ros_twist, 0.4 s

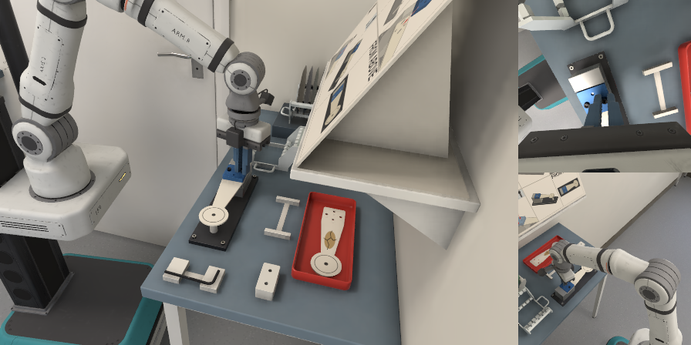R 564 -49 78, -1 0 -100, 92 -40 -1, 9. Camera 663 -742 553, -7 82 -57, 99 12 4

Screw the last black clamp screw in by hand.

twist: {linear: {x: 0.000, y: 0.000, z: 0.000}, angular: {x: 0.00, y: 0.00, z: -1.86}}
gripper: {position: 0.000}
